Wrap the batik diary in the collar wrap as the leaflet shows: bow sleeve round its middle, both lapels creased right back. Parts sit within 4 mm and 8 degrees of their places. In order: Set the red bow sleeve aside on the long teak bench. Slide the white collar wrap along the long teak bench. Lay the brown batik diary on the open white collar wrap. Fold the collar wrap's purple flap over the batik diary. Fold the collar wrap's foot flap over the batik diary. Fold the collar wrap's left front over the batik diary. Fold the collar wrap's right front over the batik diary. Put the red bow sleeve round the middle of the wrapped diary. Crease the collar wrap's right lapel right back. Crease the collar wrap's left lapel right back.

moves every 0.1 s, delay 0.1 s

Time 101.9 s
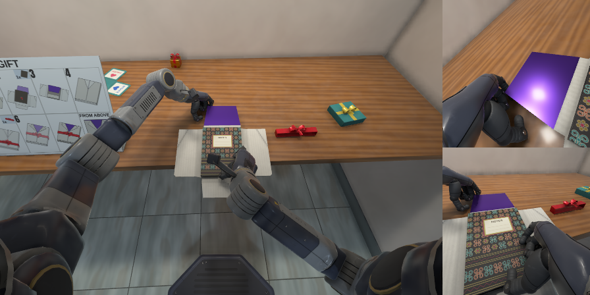C553 R508639335459584536557493582031t516515608i516578608m506544574r490540566l479539559e574632256 L488642393519597485439499421018t517476607i517430607m506456574r490459566l479461560e429594311 E500554

R501500501491499501500 L500497499
R501500500489497502500 L500496499
R501501499490495504500 L500496499
R502502499492495505500
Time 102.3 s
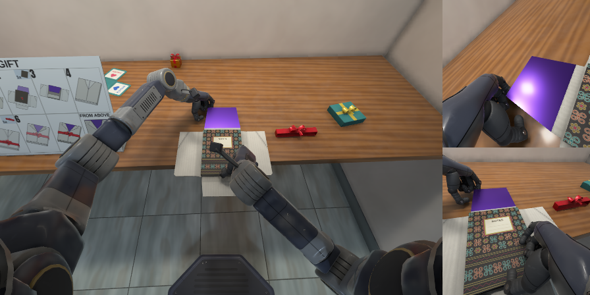C553 R509639335455586523554506584031t515515608i516578607m506544574r490540566l479539559e571632259 L488642393519597485439499421018t517476607i517430608m506456574r490459566l479461560e429594310 E500554

R501502498495497503500i499501502
Rt501500499
hold
hold
Ri499501502 L500491498499501500500
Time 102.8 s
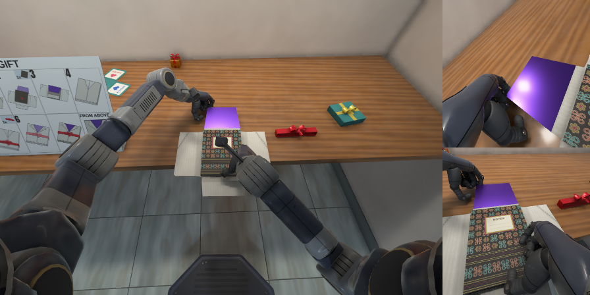C553 R509639335452586518551510585031t516515607i516578607m506544574r490540566l479539559e572632260 L488641393519597485439499421018t517476607i517430608m506456574r490459566l479461560e429594311 E500554

L500483497498501500500e498489505
Ri498502503 L500479496497501500500e497486506
L500479493495501500500
L500476489494501500500
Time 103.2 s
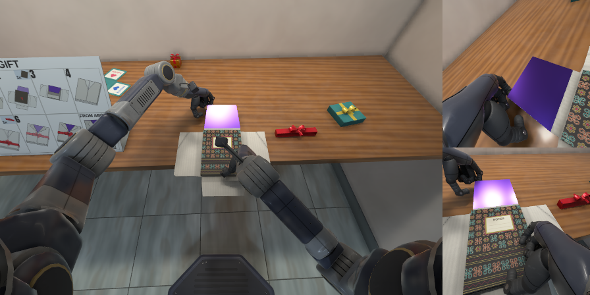C553 R509638335452586519551510585031t516515607i516578608m506544574r490540566l479539559e572632260 L488635391518596481438496422018t517476607i517430608m506456574r490459566l479461560e428589312 E500554

R500504498498500501500 L501475486494501499500
Ri498503502 L500477482494502499500
L500479479494502499500
L501482475494501498500
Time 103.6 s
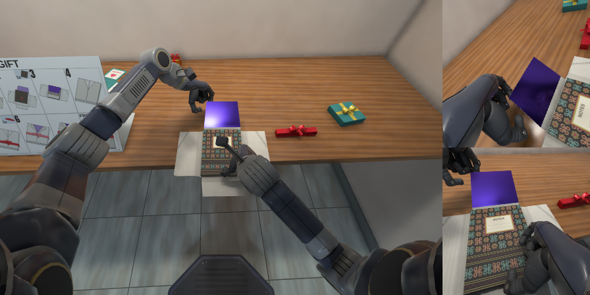C553 R509638335452586518551511585031t516515607i516578608m506544574r490540566l479539559e572632260 L488625385519594472436490424018t517476607i517430608m506456574r490459566l479461560e424587312 E500554

Ri498503502 L501485472495501498500
L502490470496501497500e485506491
L503494470496500496500
Ri498504502 L503498470497500496500
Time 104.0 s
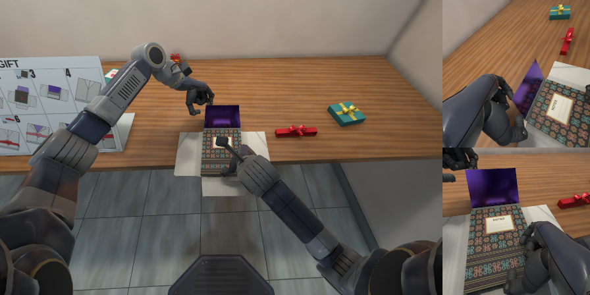C553 R509638335452586518551511585031t516515607i516578608m506544574r490540566l479539559e572632260 L488619371523591465435487425018t517476607i517430608m506456574r490459566l479461560e417590308 E500554

L504502471498500495500
R500505499 L505506473499499495500
L505509476499499495500
L505511478498499495500i500499500
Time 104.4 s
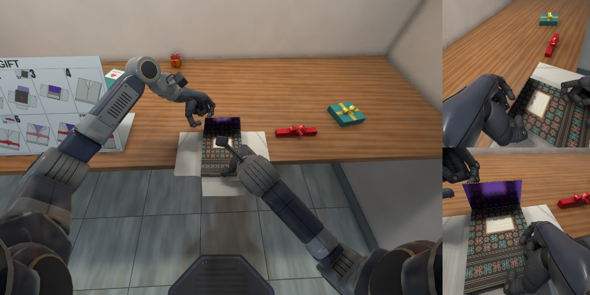C553 R509638335452586518551511585031t516515607i516578608m506544574r490540566l479539559e572632260 L490620361529589464435490424018t517476607i517430608m506456574r490459566l479461560e413599300 E500554

L505514479498499496500e495517483
Ri498504503 L505516480500499497500e495516483
L504517482501499498500
L504519485501499499500
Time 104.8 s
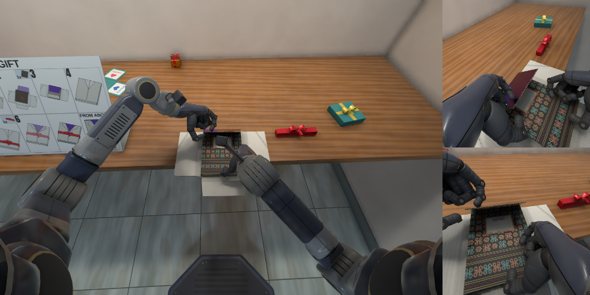C553 R509638336452586518551510585031t516515607i516578608m506544574r490540566l479539559e572632260 L492628351535586464436494423019t517476607i517429607m506456574r490459566l479461560e411606292 E500554

L503520487501499499500i500501501
L503518491501500499500
Ri498505502 L502516494i500501500
L501514496
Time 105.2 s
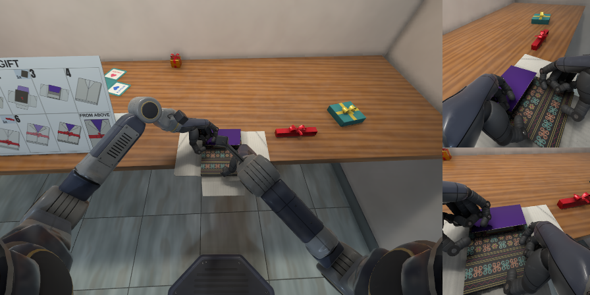C553 R509638336452586518551510585031t516515607i516578608m506544574r490540566l479539559e572632260 L494636347536586465436495423018t517476607i517430608m506456574r490459566l479461560e412612286 E500554

L500512498
L500508499
R500504498i498505502 L500505499
R504498495
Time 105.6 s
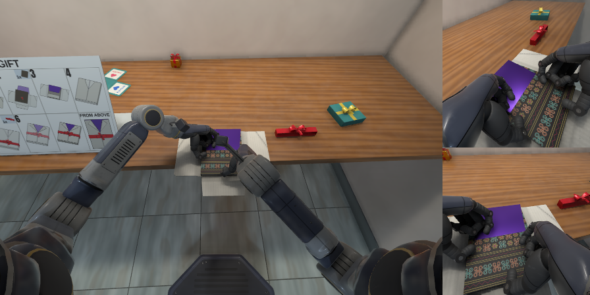C553 R509638336452586518551510585031t516515607i516579608m506544574r490540566l479539559e572632260 L494639347537586465437496423018t517476607i517430607m506456574r490459566l479461560e413614285 E500554

R508492492499498499500i498505502
R509490493504488495500
R508491496508477490500i500498499e516497489 Li499499502
R509491498512468487500i501496498e534488497
